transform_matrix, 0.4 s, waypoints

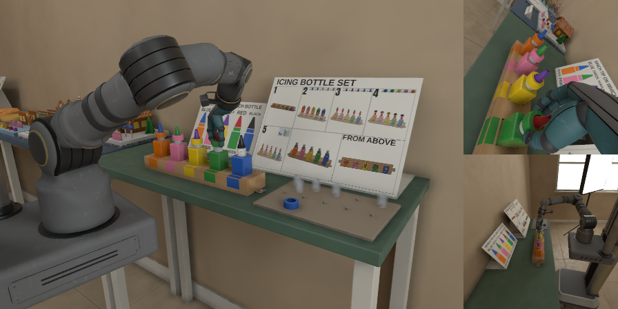R 438 32 115, 0 -1 -100, 29 96 -1, 26, tips 13 20 104, 21 58 105, 6 59 105. Base. Camera -98 -661 329, 62 74 -28, 76 -65 -4
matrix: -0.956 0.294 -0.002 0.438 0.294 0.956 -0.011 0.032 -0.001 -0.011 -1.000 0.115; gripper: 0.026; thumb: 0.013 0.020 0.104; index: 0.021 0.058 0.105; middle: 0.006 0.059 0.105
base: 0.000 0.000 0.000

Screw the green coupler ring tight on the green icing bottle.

matrix: -0.303 0.953 0.000 0.438 0.953 0.303 -0.007 0.032 -0.006 -0.002 -1.000 0.116; gripper: 0.011; thumb: 0.014 0.035 0.100; index: 0.019 0.050 0.103; middle: 0.005 0.049 0.102
